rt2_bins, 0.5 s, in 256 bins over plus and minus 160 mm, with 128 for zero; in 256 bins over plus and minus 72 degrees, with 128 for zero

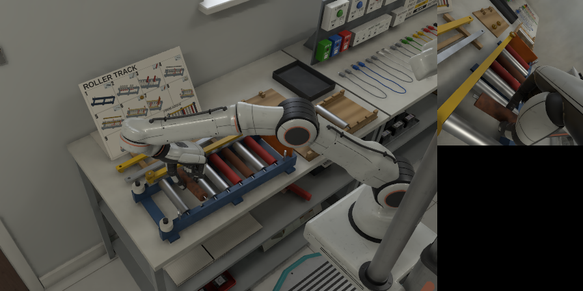R 492 404 114, -16 0 -99, -1 -100 0, 11, tips 21 45 176, 22 91 178, 10 64 89, -14 61 79, -31 59 72. Base. Camera -255 830 1106, 58 -42 -70, -59 -81 0

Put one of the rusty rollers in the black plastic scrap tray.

0 135 77 152 128 127 129 255 128 128 128 128 128 128 128 128 128 128 128 128 128 128 128 128 128 128
